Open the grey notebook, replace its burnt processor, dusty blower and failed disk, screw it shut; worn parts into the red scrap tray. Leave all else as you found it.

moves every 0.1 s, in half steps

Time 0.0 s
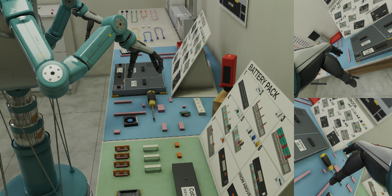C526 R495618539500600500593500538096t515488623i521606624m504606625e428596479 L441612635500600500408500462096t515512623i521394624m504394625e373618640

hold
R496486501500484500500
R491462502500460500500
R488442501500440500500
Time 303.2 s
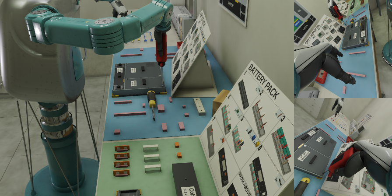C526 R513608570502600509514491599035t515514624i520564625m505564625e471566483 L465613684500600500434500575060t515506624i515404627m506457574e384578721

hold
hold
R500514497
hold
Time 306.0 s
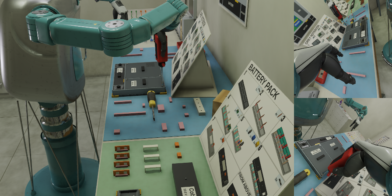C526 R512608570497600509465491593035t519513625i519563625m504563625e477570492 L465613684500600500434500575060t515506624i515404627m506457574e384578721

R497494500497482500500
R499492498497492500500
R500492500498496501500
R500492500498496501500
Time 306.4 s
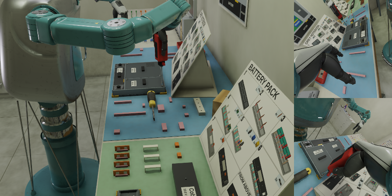C526 R512607569497600507459492591035t519513624i519563625m504563625e478570494 L465613684500600500434500575060t515506624i515404627m506457574e384578721

Rt500544486
hold
hold
R505478494502508499500
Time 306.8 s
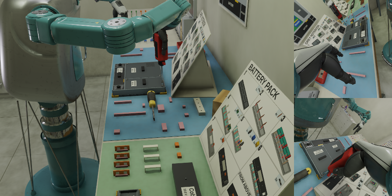C526 R512606569497600507458492590035t518513624i519563625m504563625e479569495 L465613684500600500434500575060t515506624i515404627m506457574e384578721

R515458484502520499500t500544486e489476478
R532456469500542500500e481472464
R546466455500562500500e472478453
R556472448500572500500e468480451
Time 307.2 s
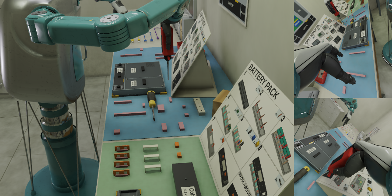C526 R518599563499600508485492599035t517513624i519563625m504563625e475565488 L465613684500600500434500575060t515506624i515404627m506457574e384579721

R558472447500572500500t499544486e466478455
R558474447502572499500e468476461
R559476448502572499500
R559476448500572500500
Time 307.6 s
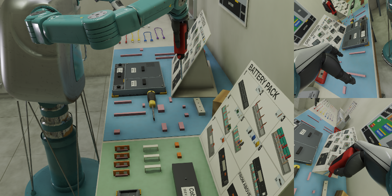C526 R531593552503600508537491593035t515513624i519563625m504564626e469560480 L465613684500600500434500575060t515506624i515404627m506457574e384579721

R559476448500574500500
R559478448499574498500
R558486447499572498500e490470497
R559492448499572498500
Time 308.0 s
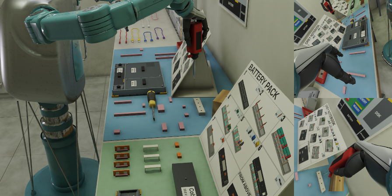C526 R545590539507600505582492556035t514513624i519563625m504564626e466555478 L465613684500600500434500575060t515506624i515404627m506457574e384579721

R560496450499574498500
R559502448500574500500
R558504447500574500500
R556506448499574498500
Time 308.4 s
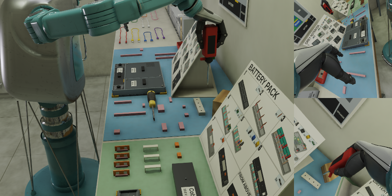C526 R557590528508600501599492506035t514513624i519563625m504564626e468552482 L465613684500600500434500575060t515506624i515404627m506457574e384579721

R557506450499572498500e530486547
R558508451497572500500m500484492e537488562
R557506452497568500500e540498570
R542518463497554500500e533506560
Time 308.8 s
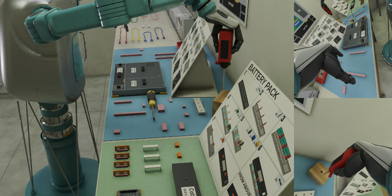C526 R569592517508600497590491458035t514513624i519563625m503564625e476551494 L465613684500600500434500575060t515506624i515404627m506457574e384579721

R529526476497538500500
R515520486498520501500
R505506496500508500500
hold
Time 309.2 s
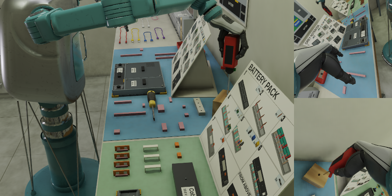C526 R571595515508600496584491446035t514513624i519563625m503564625e479552500 L465613684500600500434500575060t515506624i515404627m506457574e384579721

hold
hold
R503498510502498499500
R503498518505498496500
R502498516
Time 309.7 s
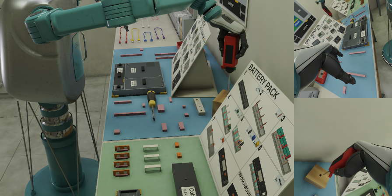C526 R572595517509600497584491447035t514513624i519563625m503564625e479552501 L465613684500600500434500575060t515506624i515404627m506457574e384579721

hold
hold
hold
R500498500
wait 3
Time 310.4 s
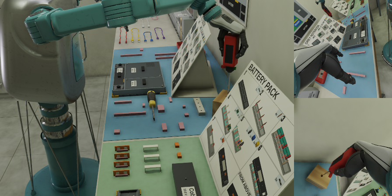C526 R572596518509600498584491447035t514513624i519563625m503564625e480553501 L465613684500600500434500575060t515506624i515404627m506457574e384579721

R498502501
R498506501
R497510500
R497510500
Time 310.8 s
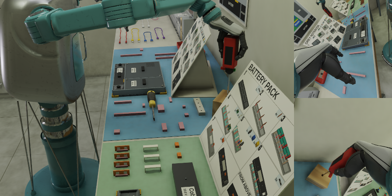C526 R572598518509600498584491447035t514513624i519563625m503564625e480553501 L465613684500600500434500575060t515506624i515404627m506457574e384579721

R500510500
R501508502
R501508502
R498508501
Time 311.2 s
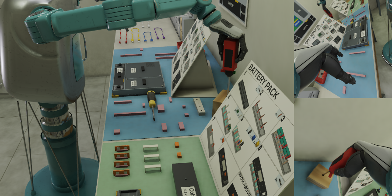C526 R572600518509600498584491447035t514513624i519563625m503564625e480554500 L465613684500600500434500575060t515506624i515404627m506457574e384579721

R498510501
R499506498
hold
hold
hold
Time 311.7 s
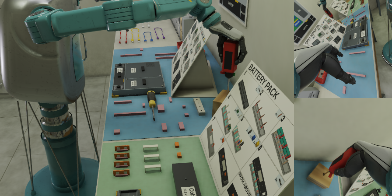C526 R572601518509600498584491447035t514513624i519563625m503564625e480555500 L465613684500600500434500575060t515506624i515404627m506457574e384579721

R500522500
R497544500
R498552501
R500542500
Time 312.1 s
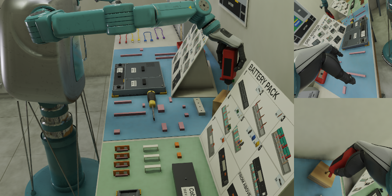C526 R572609518509600498584491447035t514513624i519563625m503564625e480559499 L465613684500600500434500575060t515506624i515404627m506457574e384579721

R498534501e500508500
R498526501t502533492i501478491m502488495
R500512500t500512499i501492498m501496499
R500504500t500499500i499500500m499500500
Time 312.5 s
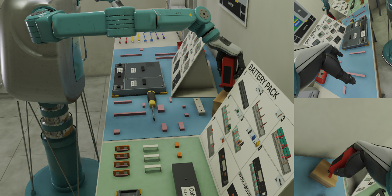C526 R572614518509600498584491447036t514512624i520563625m504565626e480561499 L465613684500600500434500575060t515506624i515404627m506457574e384579721

Rt500499500i499502500m499501500
Rt500499500i499502500m499502500
Rt500499500i500502500m500502500
Rt500497499i500507499m500507499
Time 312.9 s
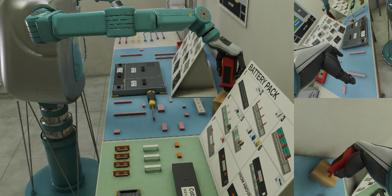C526 R572614518509600498584491447042t514510624i519567626m502567626e480561499 L465613684500600500434500575060t515506624i515404627m506457574e384579721

Rt501495499i501513499m501513499
Rt501493500i501517500m501517500
Ri502514500m501514500
R500500500502500499500t501499500m501508500
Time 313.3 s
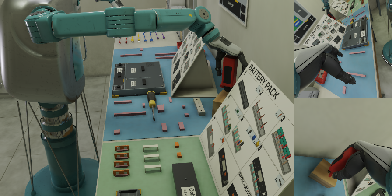C526 R572614518509600498584491447067t515503624i520585625m503585625e480561500 L465613684500600500434500575060t515506624i515404627m506457574e384579721

Rt501502500
hold
hold
R500498500t500501500
R500488500
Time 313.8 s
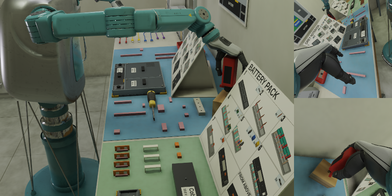C526 R572614518510599498584491447066t515506624i521587625m504587625e480561499 L465613684500600500434500575060t515506624i515404627m506457574e384579721

R498478501
R498482501
hold
hold
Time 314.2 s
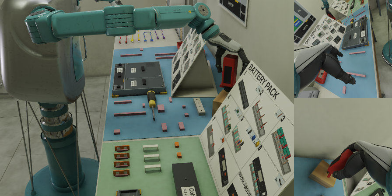C526 R571611518510599498584491447066t515506624i521587625m504587625e480559499 L465613684500600500434500575060t515506624i515404627m506457574e384579721

R498458501
R497414502
R496388501500498500500
R490394497498494501500e488450501
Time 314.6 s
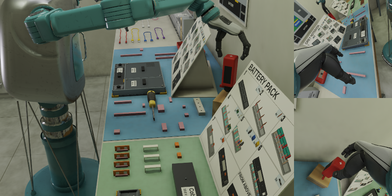C526 R571594518510599498585491448066t515506624i521587625m504587625e479553499 L465613684500600500434500575060t515506624i515404627m506457574e384579721

R458432494500476503500e464462449
R420476490500456503500e437486400
R392506486501442502500e418510374 L499498498
R376522485501432504500e405528376
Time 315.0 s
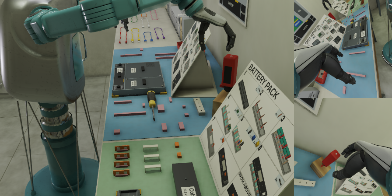C526 R553589516509600501597491478066t515506624i521587625m504587625e468549482 L465613684500600500434500575060t515506624i515404627m506457574e384579721

R372538486499426506500e396538391
R375552483499424506500e397544409
R380560483499424506500
R382564483498424507500
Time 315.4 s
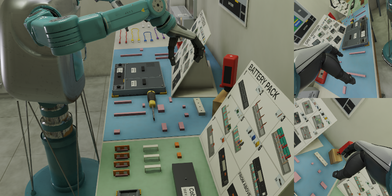C526 R531598514506600502597494525066t515506624i521587625m504587625e446558463 L465613684500600500434500575060t515506624i515404627m506457574e384579721

R384566485496424508500
R386564488496426505500
R400556490498434504500
R420544490498446504500
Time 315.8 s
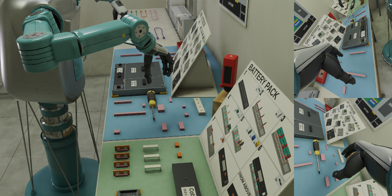C526 R508611511502600501571498570066t515506624i521587625m504587625e430566455 L465613684500600500434500575060t515506624i515404627m506457574e384579721

R448530494498464504500
R476516498
hold
hold
hold
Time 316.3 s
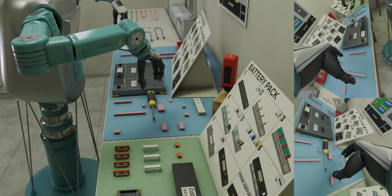C526 R501614510501600500560499580066t515506624i521587625m504587625e426568455 L465613684500600500434500575060t515506624i515404627m506457574e384579721

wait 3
R498500501500498500500
hold
R500500500
hold
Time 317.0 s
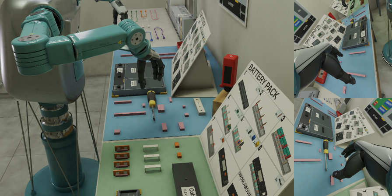C526 R501615511500600500559499581066t515506624i521587625m504587625e426568455 L465613684500600500434500575060t515506624i515404627m506457574e384579721

hold
hold
hold
hold
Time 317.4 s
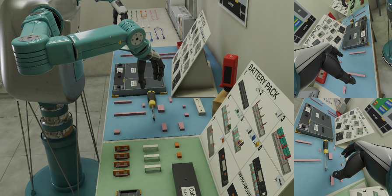C526 R501615510500600500559500581066t515506624i521587625m504587625e426568455 L465613684500600500434500575060t515506624i515404627m506457574e384579721

done
